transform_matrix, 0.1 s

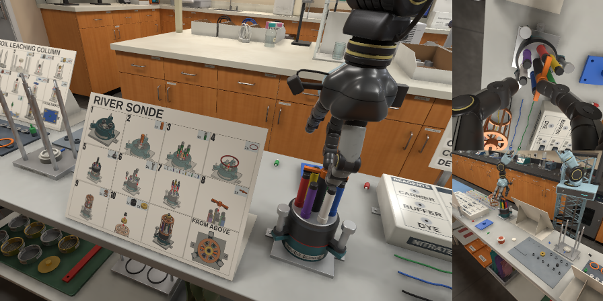R 402 -572 231, 1 0 -100, 100 -8 1, 24, tips 0 -25 176, 30 124 157, 0 22 178, -30 124 157. Base. Camera 3 -413 480, 86 6 -51, 11 -99 6
matrix: 0.082 0.997 0.007 0.402 0.997 -0.082 -0.002 -0.572 -0.002 0.007 -1.000 0.231; gripper: 0.024; thumb: 0.000 -0.025 0.176; index: 0.030 0.124 0.157; middle: 0.000 0.022 0.178; ring: -0.030 0.124 0.157
base: 0.000 0.000 0.000

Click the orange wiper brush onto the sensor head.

matrix: 0.082 0.997 0.004 0.402 0.997 -0.082 -0.002 -0.572 -0.001 0.004 -1.000 0.234; gripper: 0.028; middle: 0.000 0.026 0.179
base: 0.000 0.000 0.001
